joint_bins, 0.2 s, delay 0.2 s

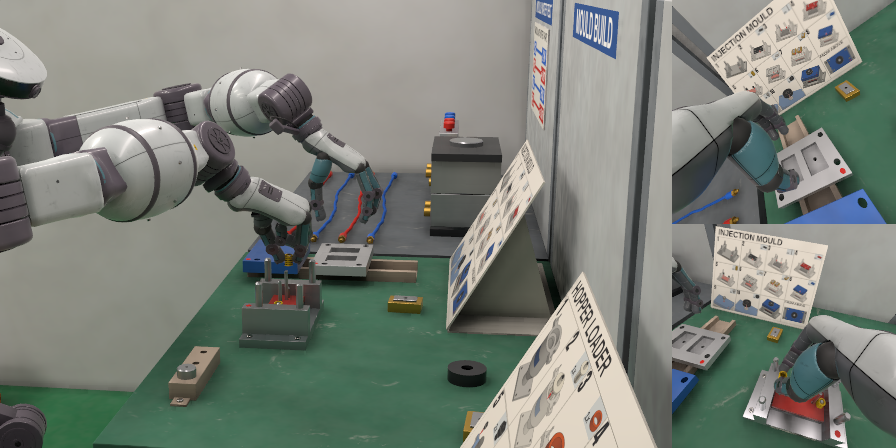R joints -23 112 70 127 67 -61 93, 716 -216 918, 12 39 -91, 96 -29 0, 2, tips 22 42 153, 24 73 155, 9 56 78. L joints 137 35 -86 99 69 -74 52, 844 27 930, 1 0 -100, -97 26 -1, 67, tips 21 -14 153, 33 -102 154, 9 -102 154. Torso joints 222. Camera 598 -1798 1381, 12 96 -25, 99 -13 -1

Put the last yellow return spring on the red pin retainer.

125 127 125 130 122 131 131 0 128 128 128 128 128 128 128 128 128 128 128 128 128 128 128 128 143 128 128 128 128 128 128 128 128 128 128
